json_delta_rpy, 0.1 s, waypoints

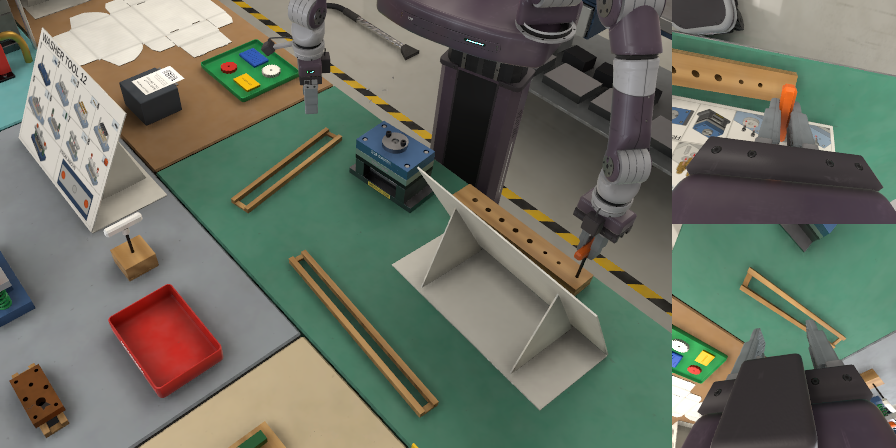R 396 -203 1032, 0 0 -100, 76 65 0, 60. L 398 482 969, 0 0 -100, 28 96 0, 15. Base. Camera 1384 559 1974, -55 -39 -74, -57 82 0

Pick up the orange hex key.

{"right": {"position": {"x": -0.1, "y": -0.4, "z": 0.0}, "rotation": {"roll": -0.2, "pitch": 0.3, "yaw": 0.0}}, "left": {"position": {"x": 0.0, "y": 0.0, "z": 30.0}, "rotation": {"roll": 0.1, "pitch": 0.2, "yaw": 0.0}, "grip": 0.00}, "base": {"forward": 0.0, "left": 0.1, "turn_left": 0.0}}
